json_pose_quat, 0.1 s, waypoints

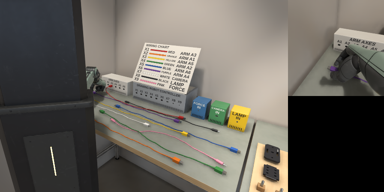R 668 -163 24, 39 30 -87, 61 -79 0, 14, tips 19 33 149, 21 80 150, 8 52 90, -14 48 80. Base. Camera -678 -115 493, 89 -30 -36, -30 -95 4
{"arm": {"position": [0.668, -0.163, 0.024], "rotation": [0.084, -0.915, -0.309, -0.244], "gripper": 0.014, "thumb": [0.019, 0.033, 0.149], "index": [0.021, 0.080, 0.150], "middle": [0.008, 0.052, 0.090], "ring": [-0.014, 0.048, 0.080]}, "base": [0.000, 0.000, 0.000]}

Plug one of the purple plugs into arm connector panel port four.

{"arm": {"position": [0.667, -0.164, 0.018], "rotation": [0.082, -0.914, -0.309, -0.249], "thumb": [0.019, 0.034, 0.149], "index": [0.020, 0.080, 0.150], "ring": [-0.014, 0.048, 0.079]}}
